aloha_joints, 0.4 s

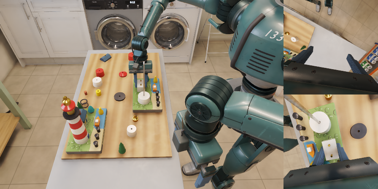R joints 89 66 -120 109 89 -48 145, 399 -278 916, 6 25 -97, 97 -26 -1, 37. L joints 124 53 -118 111 -71 84 -128, 420 240 1149, 0 0 -100, 0 100 0, 110. Torso joints 504. Base. Camera 582 422 1595, -18 -67 -72, -96 27 -1
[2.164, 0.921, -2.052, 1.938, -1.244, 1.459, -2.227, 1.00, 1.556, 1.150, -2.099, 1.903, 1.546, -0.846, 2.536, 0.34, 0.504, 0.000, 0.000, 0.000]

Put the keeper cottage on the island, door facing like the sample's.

[2.163, 0.920, -2.052, 1.937, -1.244, 1.459, -2.227, 1.00, 1.545, 1.146, -2.101, 1.896, 1.540, -0.833, 2.535, 0.01, 0.504, 0.000, 0.000, 0.000]
